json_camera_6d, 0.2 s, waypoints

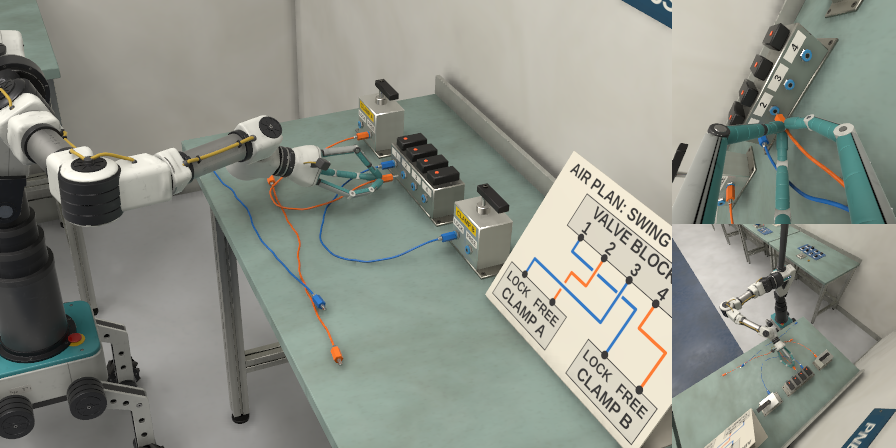R 83 -94 1977, 87 13 48, -35 85 40, 2, tips 0 -5 198, 8 2 199, -8 2 199. Base. Camera 1947, -1 -83 -56
{"arm": {"position": [0.083, -0.094, 1.977], "rotation": [0.357, 0.515, -0.779, -0.346, 0.848, 0.401], "gripper": 0.002, "thumb": [0.000, -0.005, 0.198], "index": [0.008, 0.002, 0.199], "middle": [-0.008, 0.002, 0.199]}, "base": [0.000, 0.000, 0.000]}

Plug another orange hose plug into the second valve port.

{"arm": {"position": [0.089, -0.095, 1.979], "rotation": [0.365, 0.510, -0.779, -0.355, 0.850, 0.390], "gripper": 0.000, "thumb": [0.000, -0.003, 0.197], "index": [-0.002, -0.001, 0.196], "middle": [0.002, -0.001, 0.196]}, "base": [0.000, 0.000, 0.000]}
